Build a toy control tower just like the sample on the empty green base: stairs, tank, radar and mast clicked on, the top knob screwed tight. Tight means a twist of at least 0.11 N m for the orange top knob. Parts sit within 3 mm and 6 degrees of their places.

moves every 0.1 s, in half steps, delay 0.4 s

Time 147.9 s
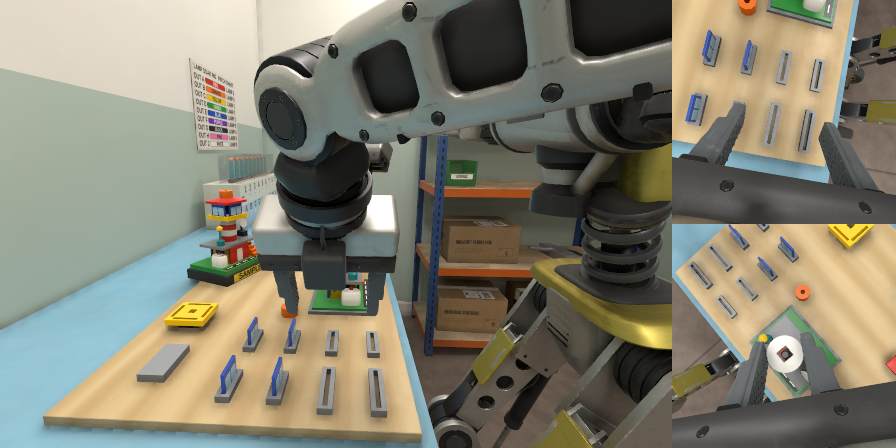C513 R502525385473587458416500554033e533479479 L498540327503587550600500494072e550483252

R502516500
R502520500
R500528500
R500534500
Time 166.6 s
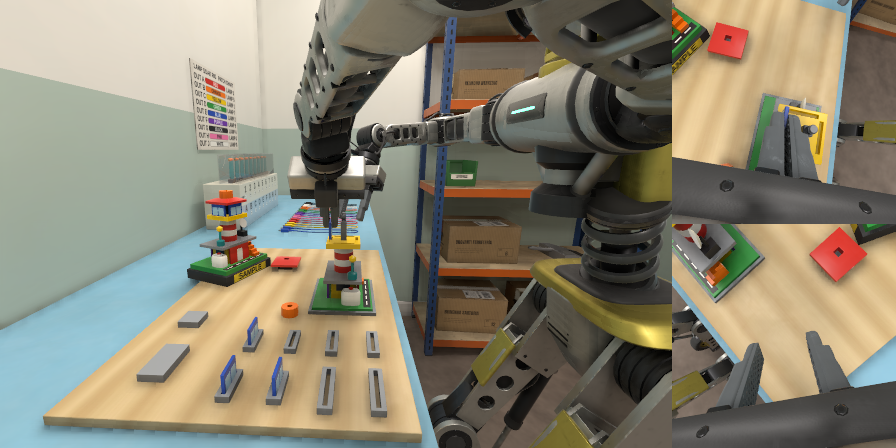C513 R508540439473587458416500554043e580486505 L497532388503579561600500495003e515472287

L500504500
L500502500
hold
hold
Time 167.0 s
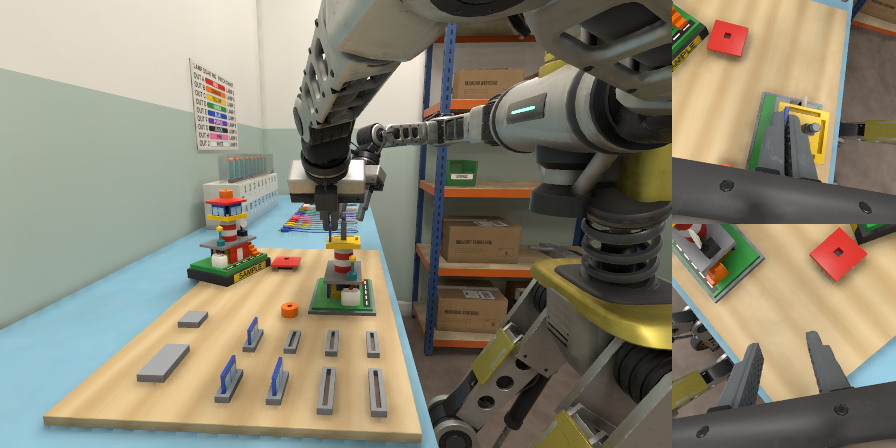C513 R508540439473587458416500554043e580486505 L497533388503579561600500495003e515473287

L500500500500502500514
L500500500500502500505
L500498498
L499494496
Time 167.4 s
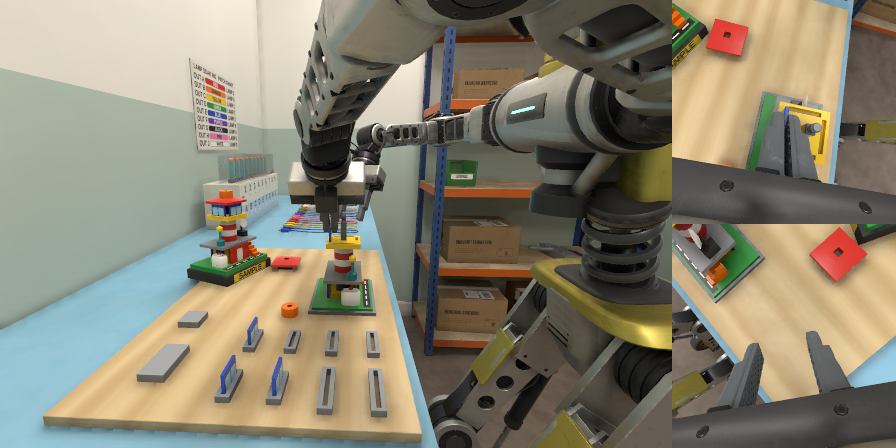C513 R508540439473587458416500554043e580486505 L497534388503579561600500495003e515473287

L499488492500500500504
L498480484
L495476474
L488474467
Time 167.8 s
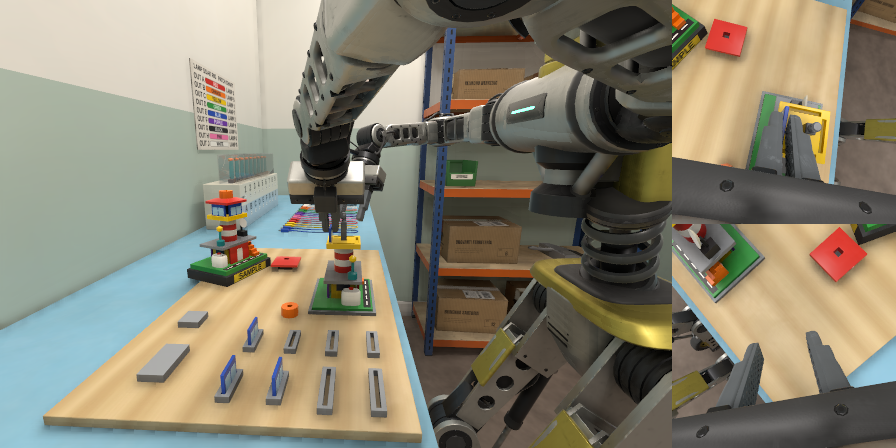C513 R508540439473587458416500554043e580486505 L497533388504579561600500494005e515473287

L474484455
L460500441
L451516434
L445532434
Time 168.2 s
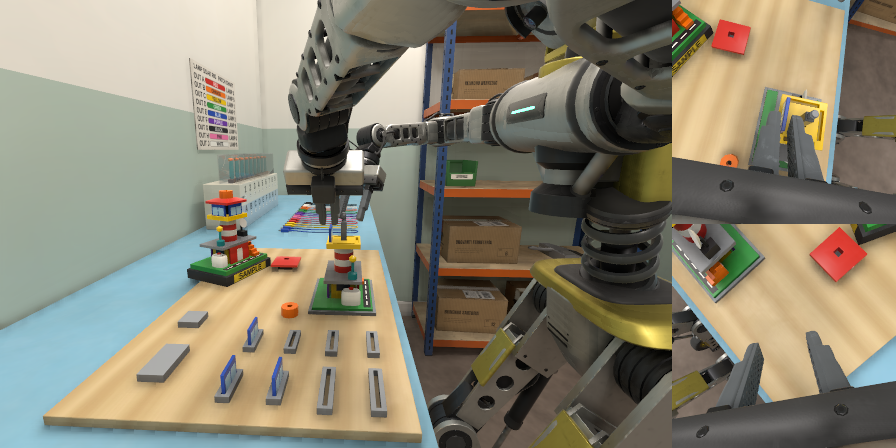C513 R508540439473587458416500554043e580486505 L496529384504579561600500494009e517472284

L445546436500500500508
L449556436e510526485
L454564439
L455570447
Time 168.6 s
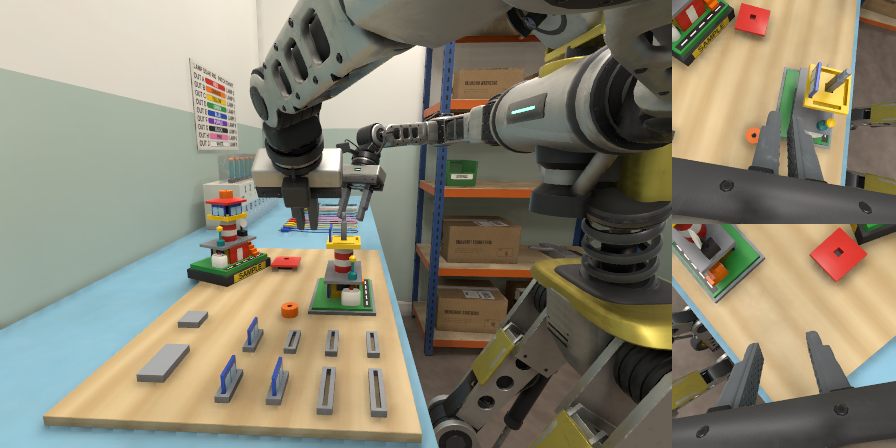C513 R508540439473587458416500554043e580486505 L487530371504579561600500494009e521476276

L462568458
L472558471
L484540482
L493522491
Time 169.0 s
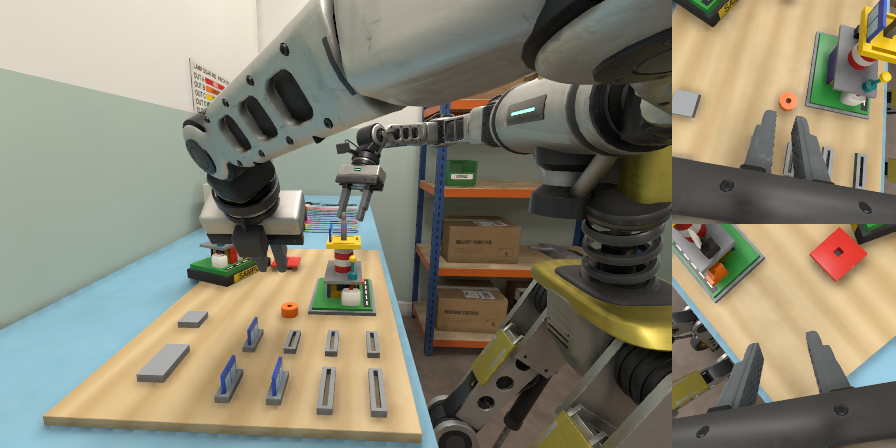C513 R508540439473587458416500554043e580487505 L476543357504579562600500494017e523483273

L498510496
hold
hold
hold
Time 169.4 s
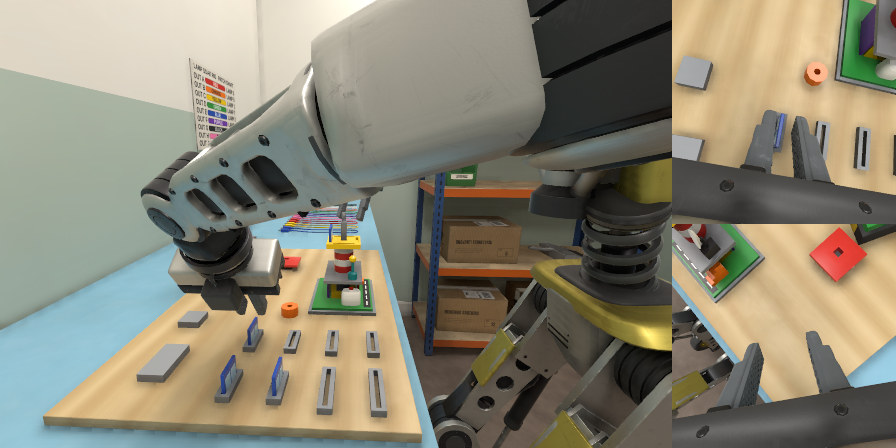C513 R508540439473587458416500554043e580487505 L471554351504579561600500494017e522490274

L500502502
L500508502500498500500
L500516500
L500520500
L500518502
L502512502
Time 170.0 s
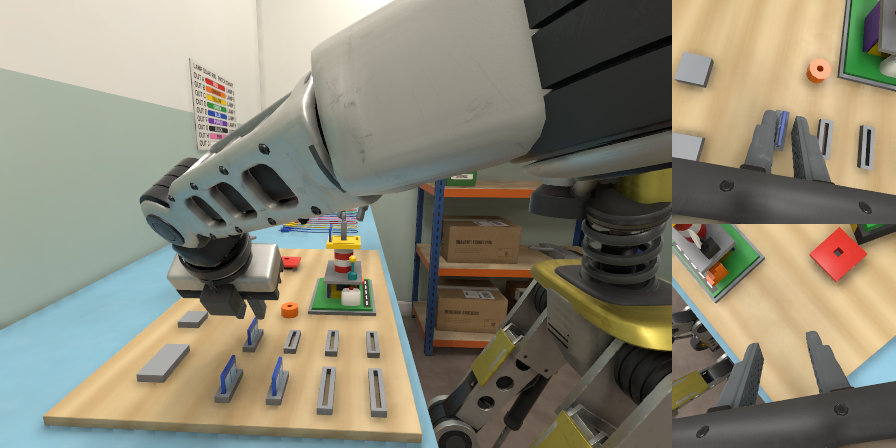C513 R508540439473587458416500554043e580487505 L471555351504579561600500494017e522491274

L502506500
hold
hold
L500500500500498502483
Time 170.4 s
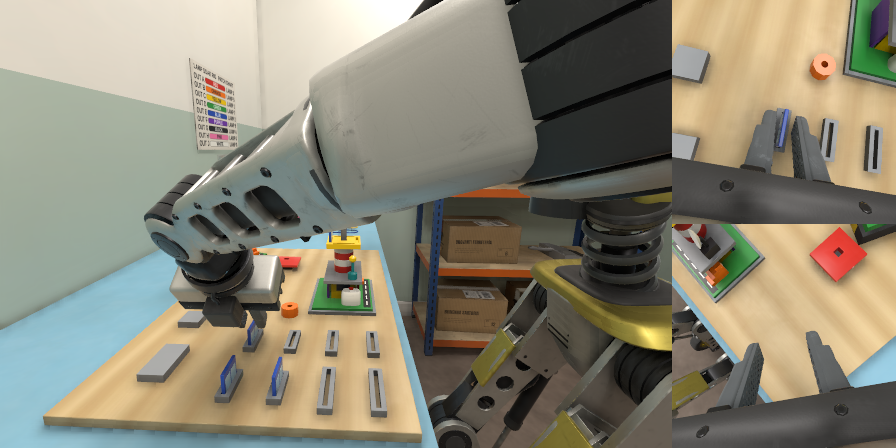C513 R508540439473587458416500554043e580487505 L471558351503579561600500495017e522493275

hold
L500500498500500500500
hold
hold
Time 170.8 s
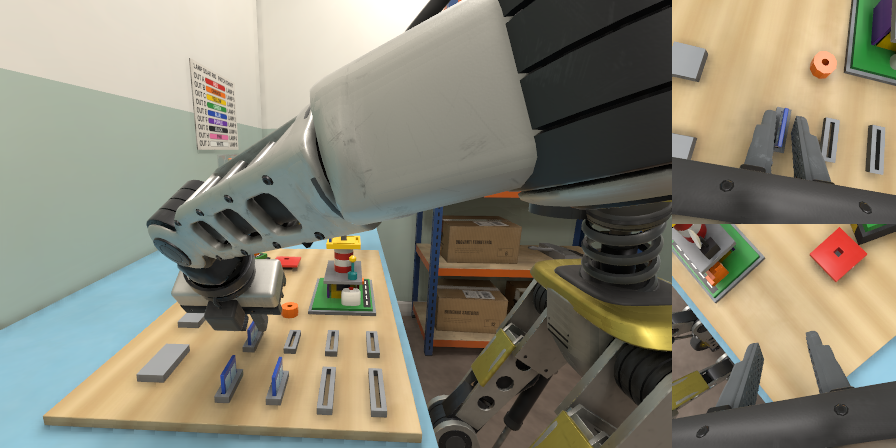C513 R508540439473587458416500554043e580487505 L471559351503579561600500495017e522493275

L500498500
L500494500
L502486498
L504480498
L516472498
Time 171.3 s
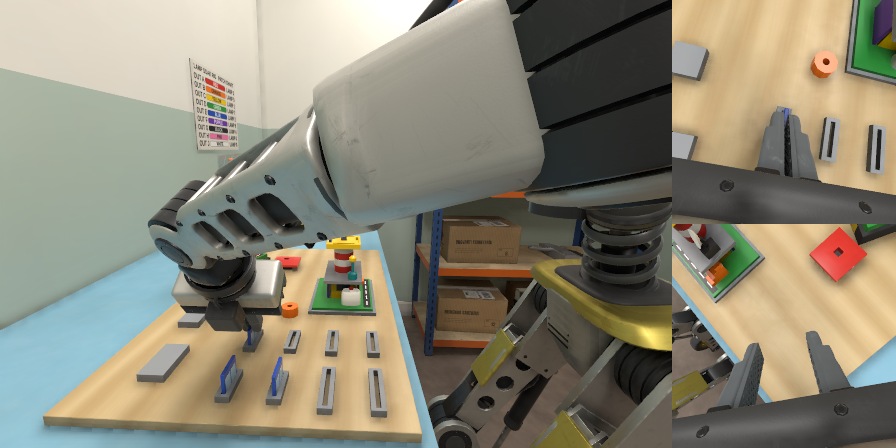C513 R508540439473587458416500554043e580487505 L471559351503579561600500495003e522493274

L530460500
L549448506
Re502500500 L564440512e526460470
L572438523
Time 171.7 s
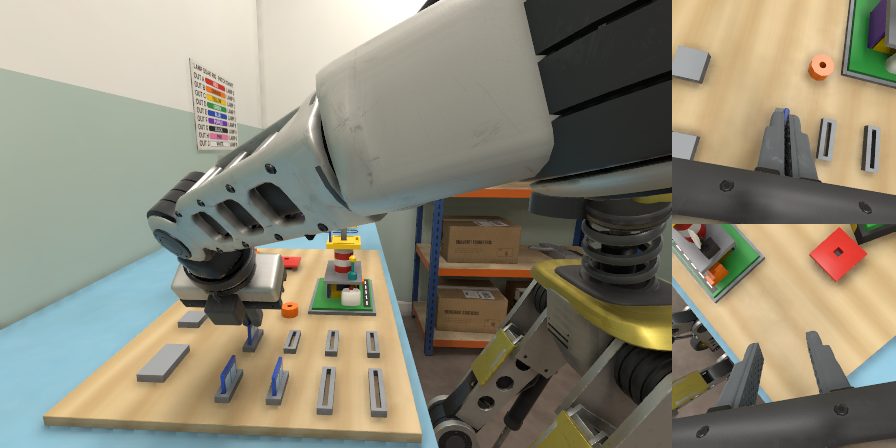C513 R508540439473587458416500554043e580487505 L471557351503579562600500495003e523492273

L575438535
L572444545
L570450556
L565460568
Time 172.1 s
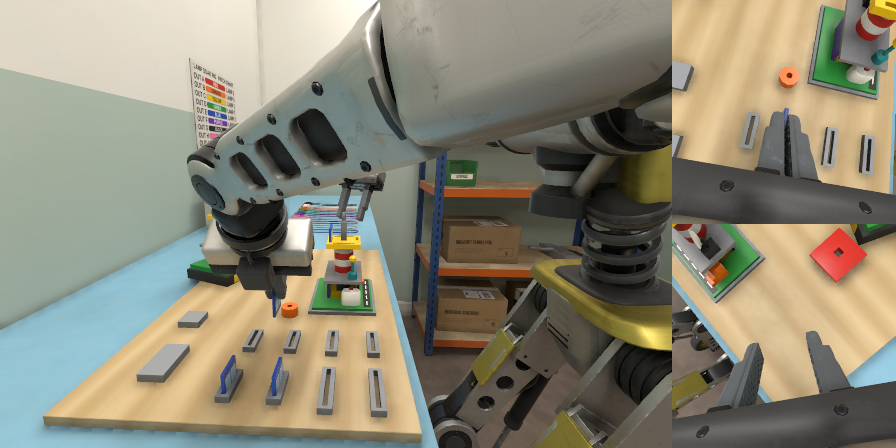C513 R508540439473587458416500554043e580487505 L481546352502579561600501496003e528485267

L559468579500502500500
L545478585e456466554
L531488583e454466566
L517496570
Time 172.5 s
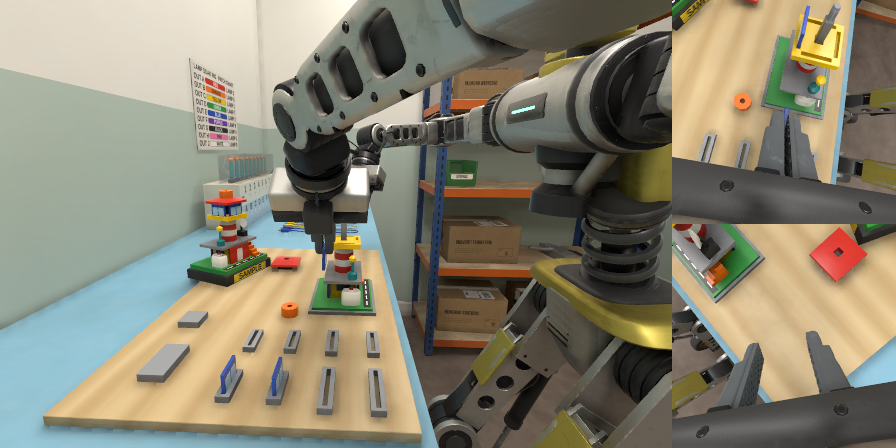C513 R508540439473587458416500554043e580487505 L497533362502579561600501496003e530478266

L505502554
L500508532
L500510512
L500510502
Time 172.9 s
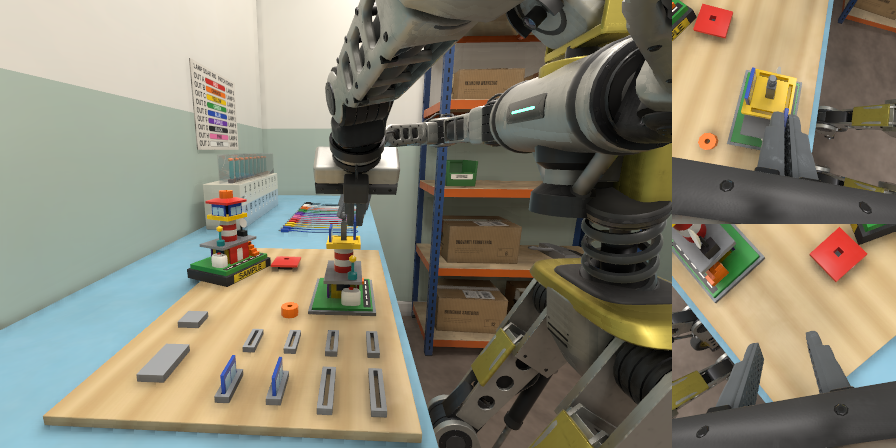C513 R508540439473587458416500554043e580487505 L508528380503579561600501495003e522471277

L500508500
L500508500
L500506502
hold
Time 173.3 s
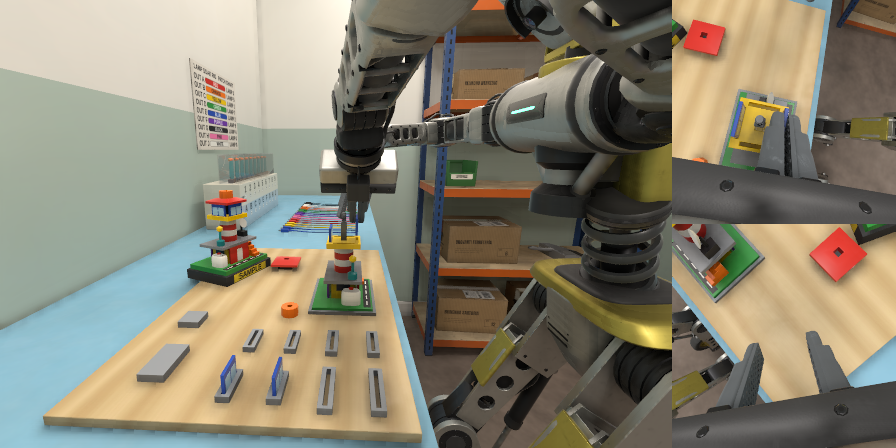C513 R508540439473587458416500554043e580487505 L509529388503579561600501495003e517470284

hold
hold
L502500500
L502502500
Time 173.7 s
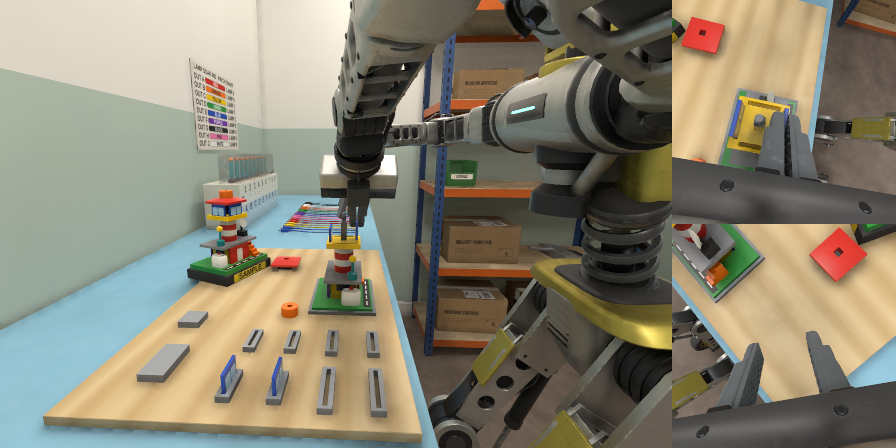C513 R508540439473587458416500554043e580487505 L509531388503579561600501495003e517471285

L502504500
L502504500
L502504500
L500506500
L500508498
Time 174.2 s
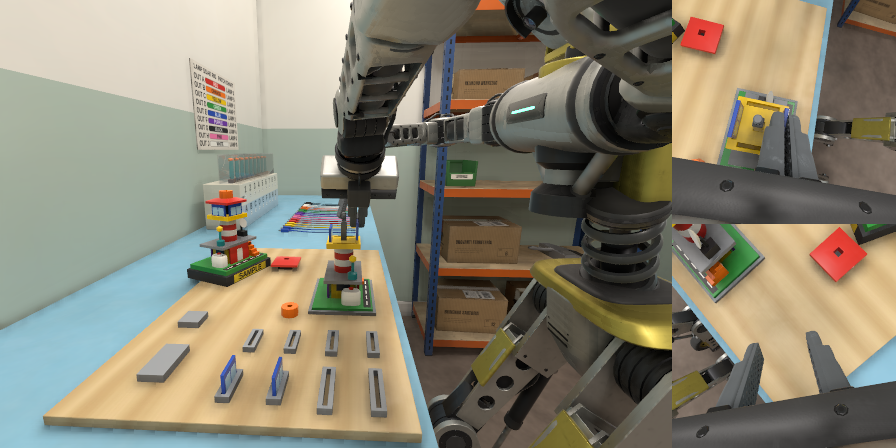C513 R508540439473587458416500554043e580487505 L509531388503579561600501495003e517471285

L498508498
L500506500
L500504500
hold
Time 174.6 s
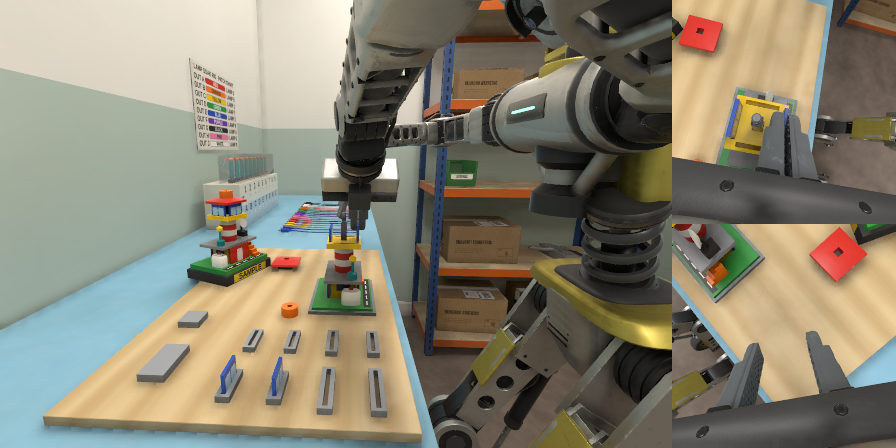C513 R508540439473587458416500554043e580487505 L509533388503579561600501495003e516471285

hold
hold
L500500500500500500514
L500500500500500500505
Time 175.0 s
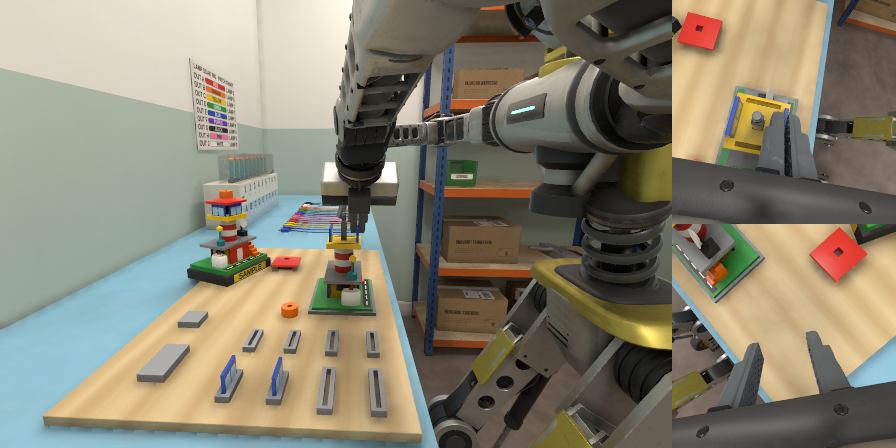C513 R508540439473587458416500554043e580487505 L509534388503579561600501495003e516472285

L500498498
L499492496
L499484490500500500504
L500478484
L495474474
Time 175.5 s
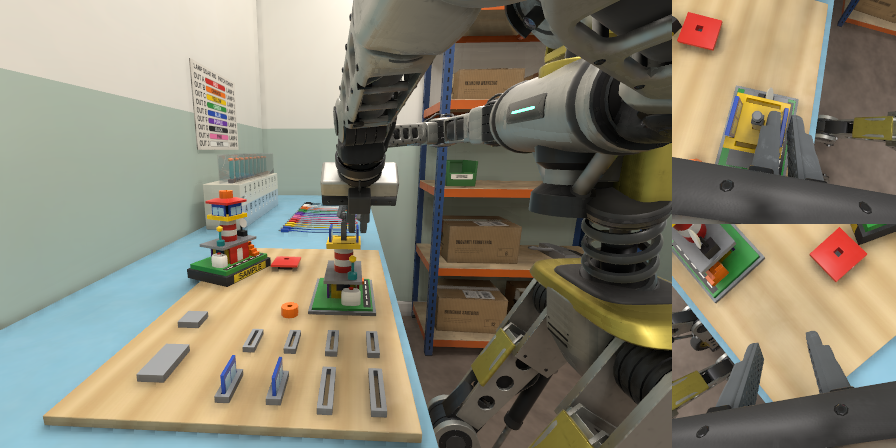C513 R508540439473587458416500554043e580487505 L509534388503579561600501495005e516472285

L487474461
L477482444
L467494428
L461508414
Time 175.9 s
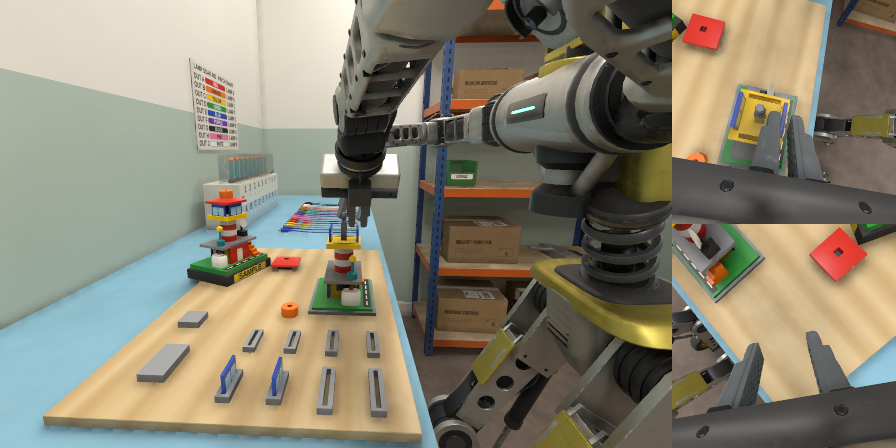C513 R508540439473587458416500554043e580487505 L509530385503579561600501495009e518471282

L458520409e546522450
Re502492502 L456530409500500500508
L456534411
L458542411
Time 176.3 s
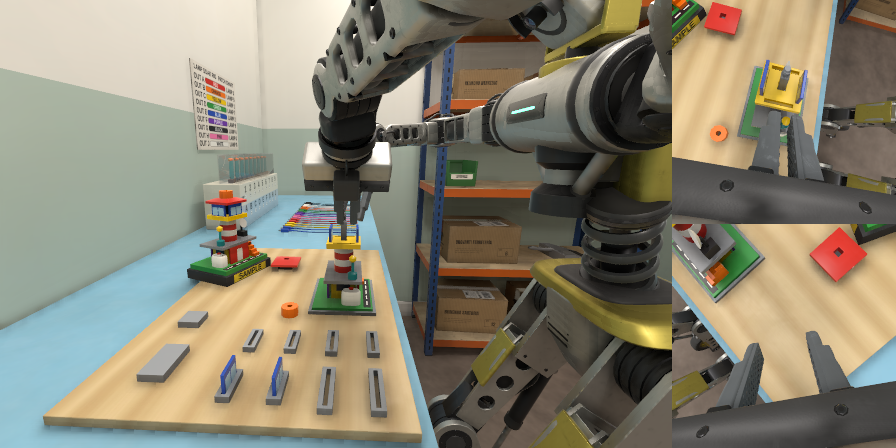C513 R508540439473587458416500554043e580487505 L503527371503579561600501495009e525473272

L461550412
L465556418
L468560425
L472560437
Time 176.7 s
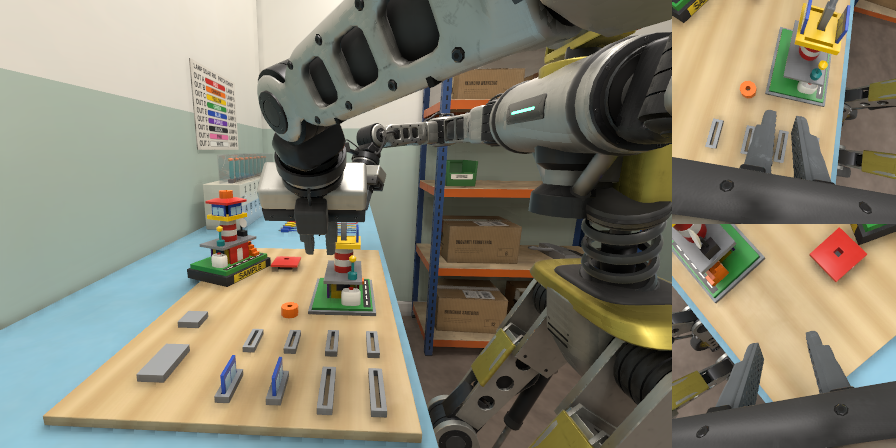C513 R508540439473587458416500554043e580486505 L493534351503579562600501495017e535479262

L480556452498500500500
L488542471
L494524487
L498512496
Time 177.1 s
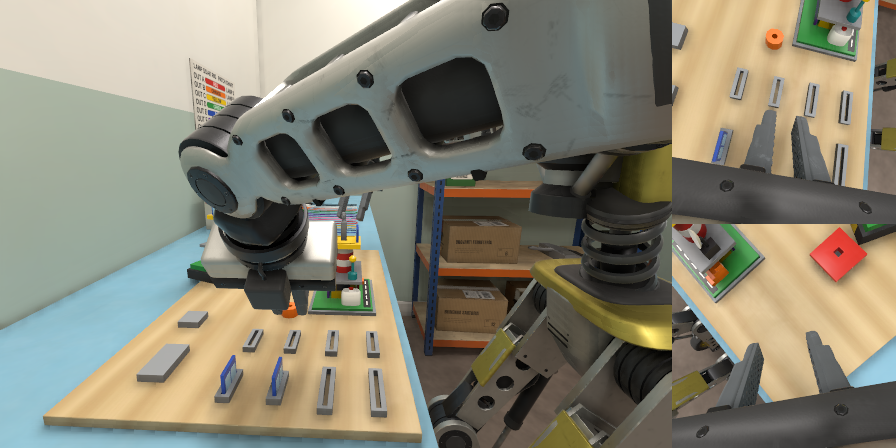C513 R508540439473587458416500554043e580486505 L486546333503579562600500495017e540485258

hold
hold
hold
L500504500
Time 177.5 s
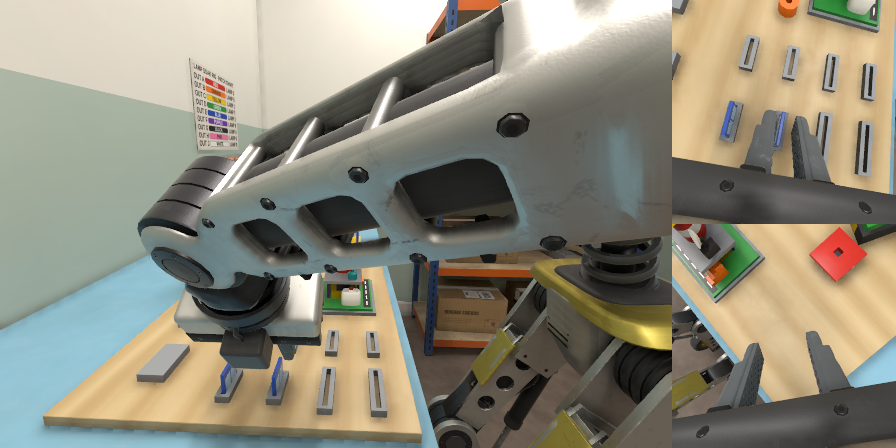C513 R508540439473587458416500554043e580487505 L483554328503579561600500495017e540489258

L500508500
L500516500
L500520500
L500518500
L500512500500500498500
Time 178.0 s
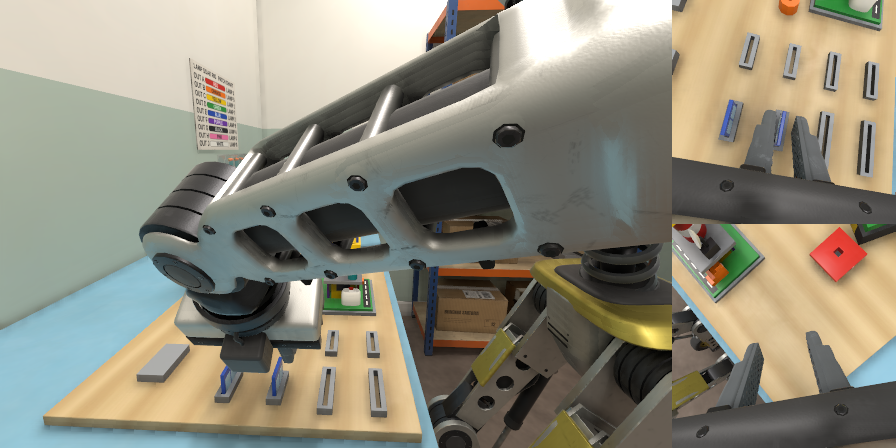C513 R508540439473587458416500554043e580487505 L483555328503579561600501495017e540489258

L502506502
L502500502500500500483
hold
hold
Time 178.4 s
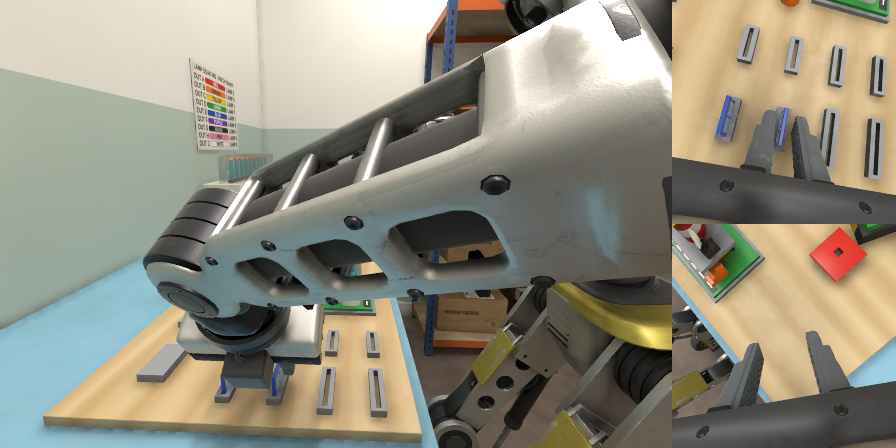C513 R508540439473587458416500554043e580487505 L483559328503579561600500495017e539490258

hold
hold
L500498500
L500494500e498488500
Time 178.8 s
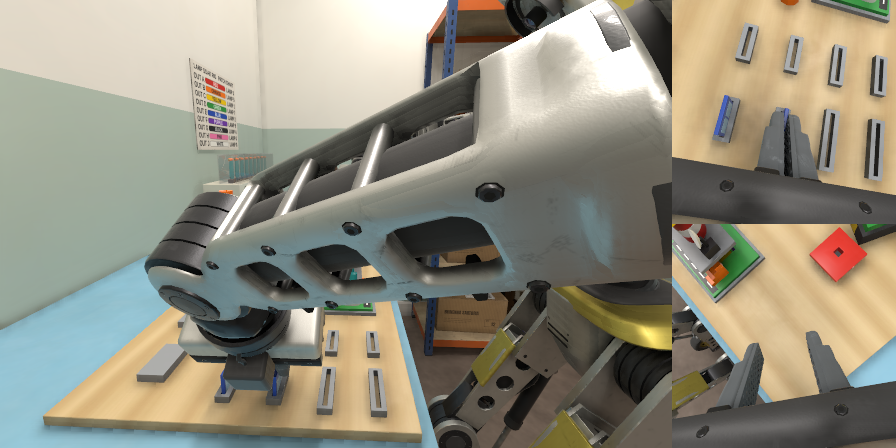C513 R508540439473587458416500554043e580487505 L483559328503579561600500495003e539490259

L498488500e498486500
L496482502500498500500e504492498
L489472507500490500500
L478460515500482500500
L465446529500470500500
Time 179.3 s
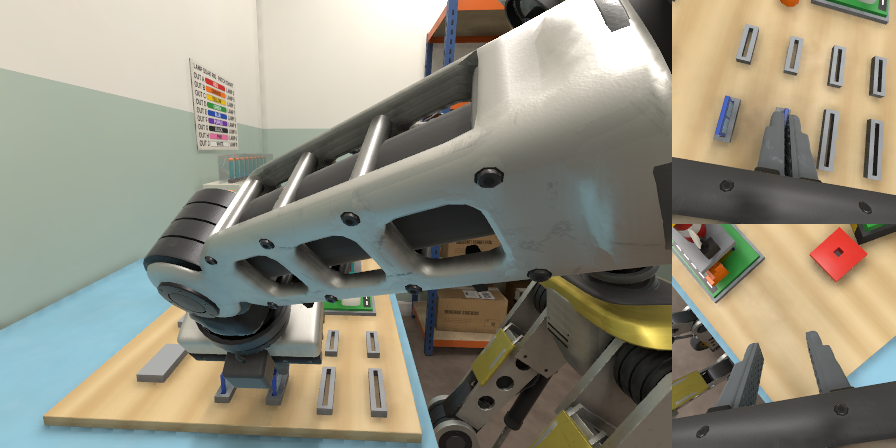C513 R508540439473587458416500554043e580487505 L483558328503579561600500495003e539489259

L459436542500460500500
L465436555500456500500
L476440566500454500500
L489446572500452500500
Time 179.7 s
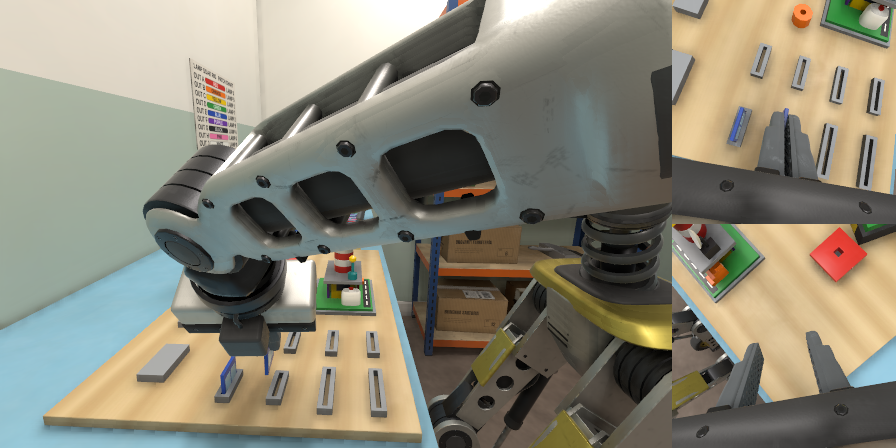C513 R508540439473587458416500554043e580486505 L480551331497579561600500505003e539487258

L497450575502454502500e472444532
L508458578502456500500e465446541
L518464576500458498500e460464547
L526468577500458500500e456476552
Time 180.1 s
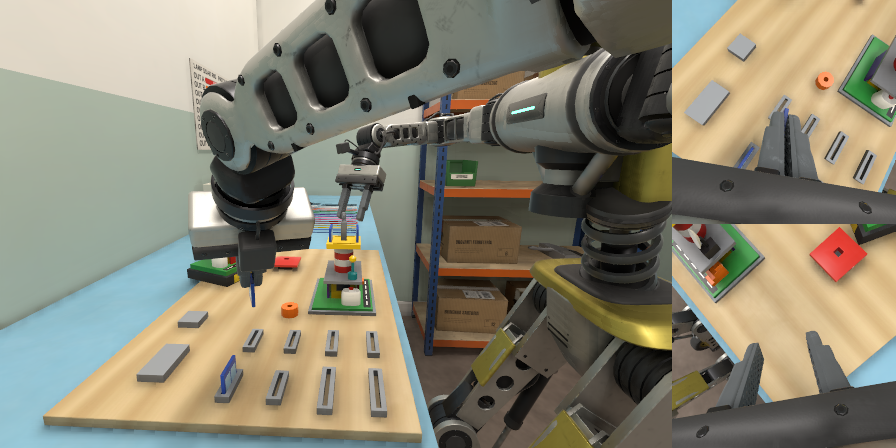C513 R508540439473587458416500554043e580486505 L473537343477579556593500538003e536480261

L532470581500454500500
L539476584502452500500
L545484583502452500500
L548492579502454500500
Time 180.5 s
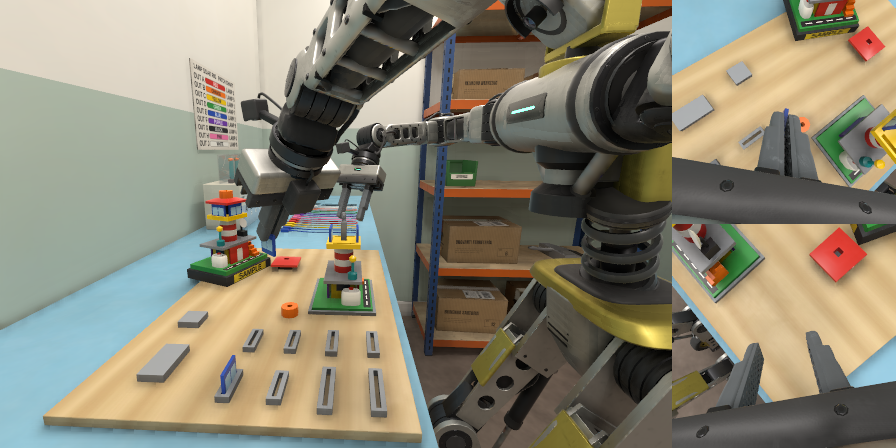C513 R508540439473587458416500554043e580486505 L476528360460579546576501565003e528470270

L550498572500456500500e462476628
L546502561500460500500e477478620
L540506545500468500500
L534510532500474500500
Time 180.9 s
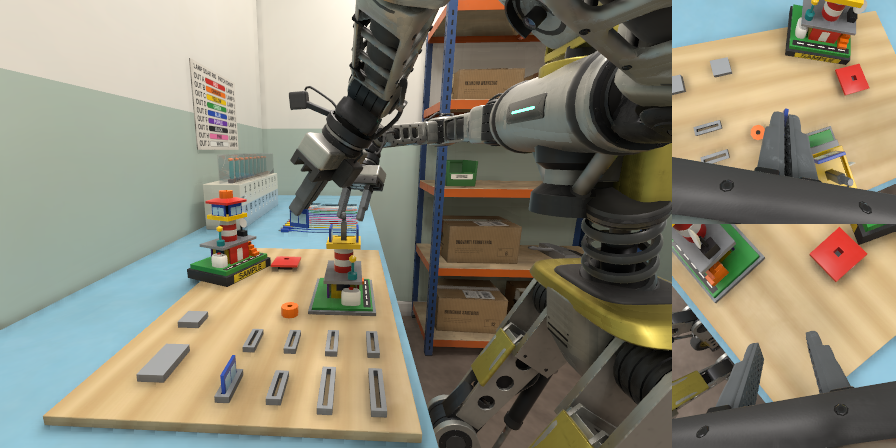C513 R508540439473587458416500554043e580486505 L485524379446579529549500587003e516464289

L529512524502480500500
L526514517502484500500
L523516507500486498500
L520516501500488498500
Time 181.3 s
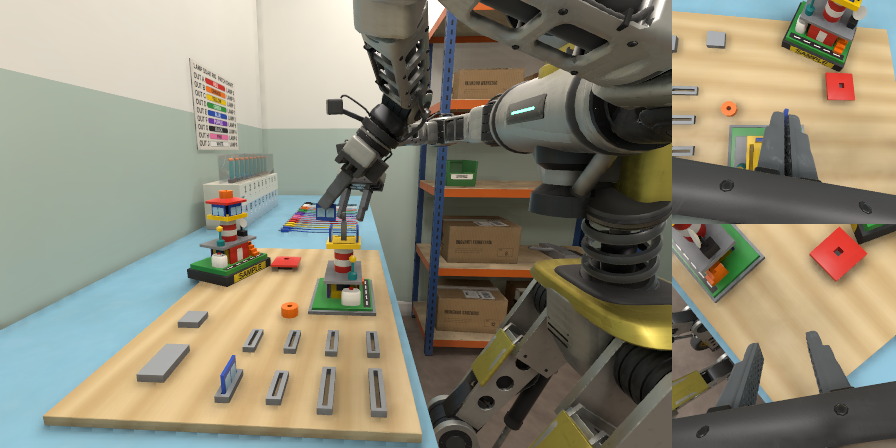C513 R508540439473587458416500554043e580487505 L495524391440579513523501597003e511460314

L518514498500490500500
L511512495500492500500
L506506497
hold
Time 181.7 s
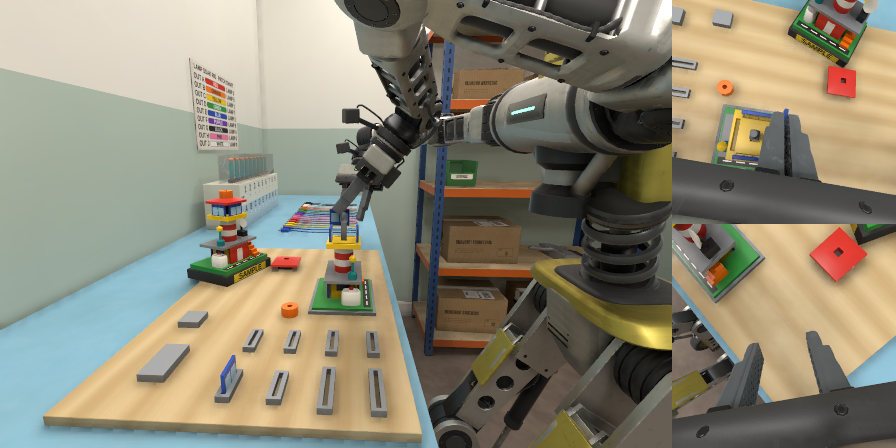C513 R508540439473587458416500554043e580486505 L500527394439579506511500599003e510462325

L500502500
hold
L500502498
L500502498
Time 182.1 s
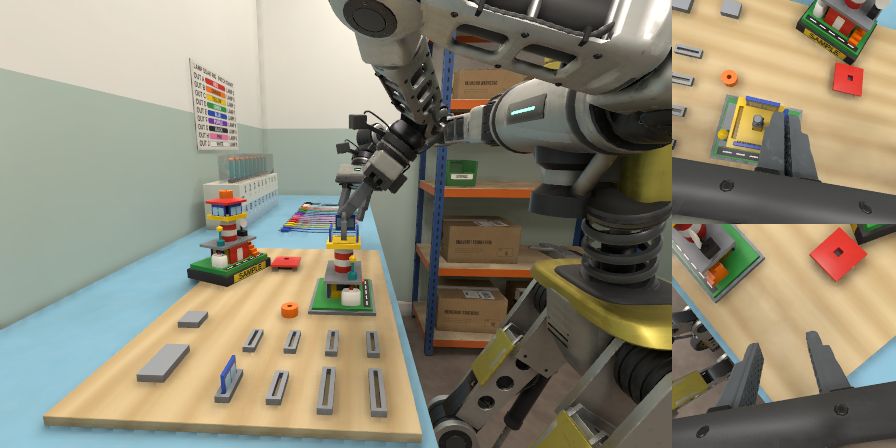C513 R508540439473587458416500554043e580486505 L503529393439579504506500600003e510463328

L500504500
hold
L500504500
L500504500
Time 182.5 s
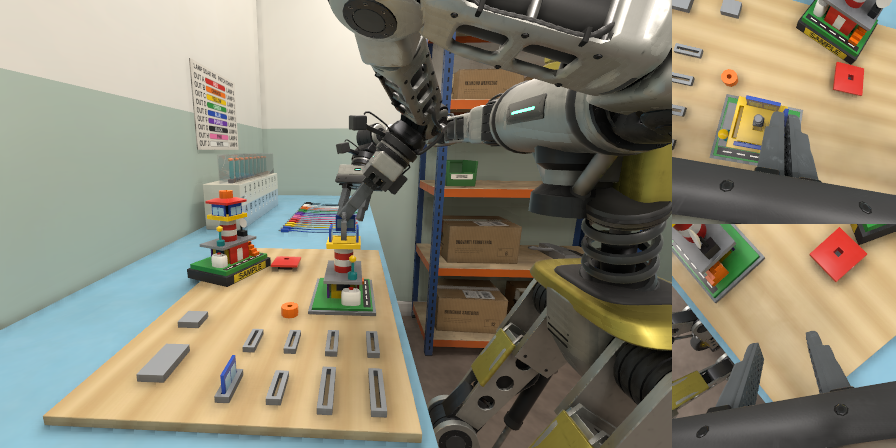C513 R508540439473587458416500554043e580486505 L503530393439579504506500600003e510463328

hold
L500502500
L500502500
hold
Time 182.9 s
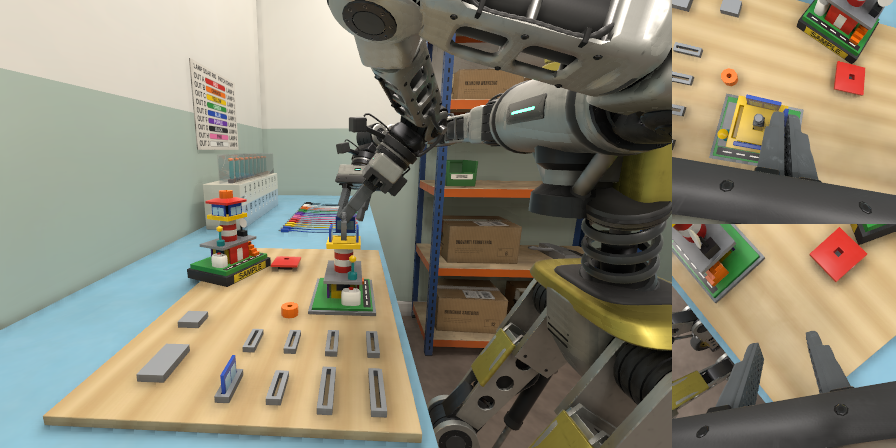C513 R508540439473587458416500554043e580486505 L503531393439579504506500600003e510463328

hold
L500502500
hold
hold
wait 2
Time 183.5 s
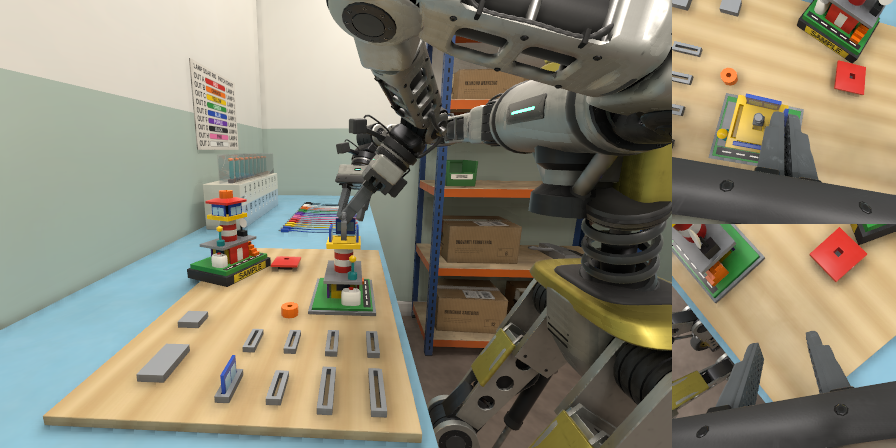C513 R508540439473587458416500554043e580486505 L503531393439579504506500600003e510464328

L498500500
hold
L498502500
L498504500
L500504498
L500504498
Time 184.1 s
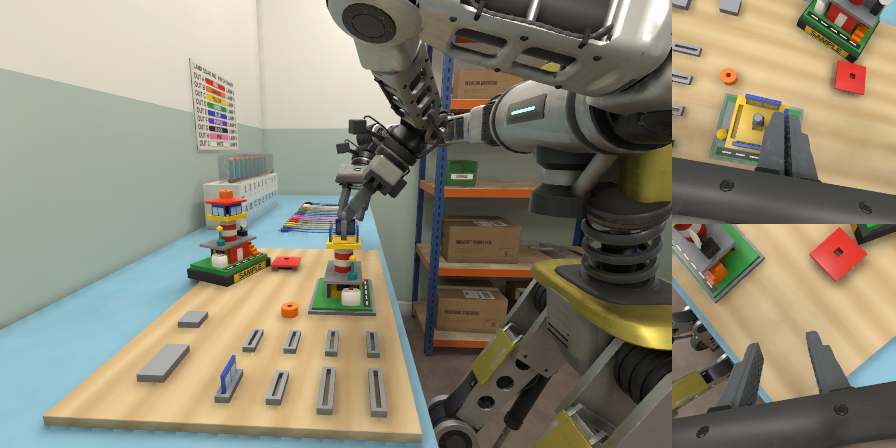C513 R508540439473587458416500554043e580486505 L502531393439579504506500600003e510464328

L500506500
L500506500
hold
hold
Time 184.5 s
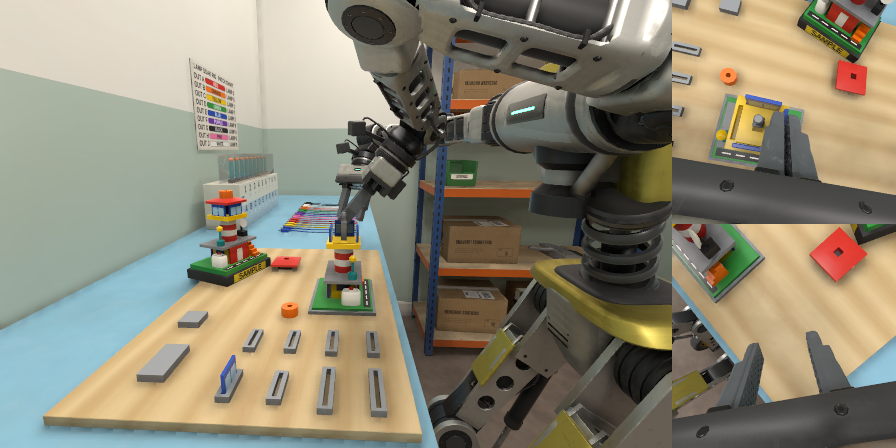C513 R508540439473587458416500554043e580486505 L502532393439579504506500600003e510464328

hold
L500500500500500500514
L500500500500500500505
L502500500
L504498499
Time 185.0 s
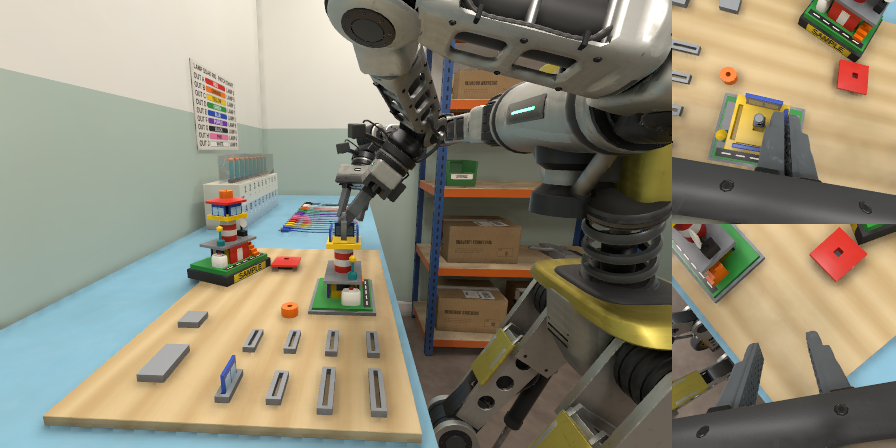C513 R508540439473587458416500554043e580486505 L502533393439579504506500600003e509465328

L506492501500500500504
L510486501
L514482500500502500500
L518478496
